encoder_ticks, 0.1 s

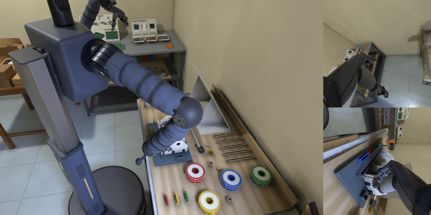R joints 29 79 -119 115 -76 -53 77, 244 -363 72, 60 -36 -72, 48 88 -4, 3, tips 14 37 124, 20 56 126, 4 54 125, -12 53 122, -27 52 110. L joints 52 39 -13 115 46 -115 28, 528 295 481, 0 0 -100, -100 0 0, 96, tips 15 12 123, 21 -106 124, 4 -106 125, -13 -107 122, -28 -104 102. Torso joints 848. Base. Camera -305 -808 891, 58 53 -62, 67 -75 -1
2381,2951,691,3352,1182,1441,2930,3,14,37,124,20,56,126,4,54,125,-12,53,122,-27,52,110,2642,2496,1902,3353,2574,740,2363,96,15,12,123,21,-106,124,4,-106,125,-13,-107,122,-28,-104,102,848,0,0,2048

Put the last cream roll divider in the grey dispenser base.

2381,2950,691,3351,1181,1441,2930,9,13,33,124,20,60,125,4,59,125,-12,58,122,-27,58,110,2642,2496,1902,3353,2574,740,2363,96,15,12,123,21,-106,124,4,-106,125,-13,-107,122,-28,-104,102,848,0,0,2048
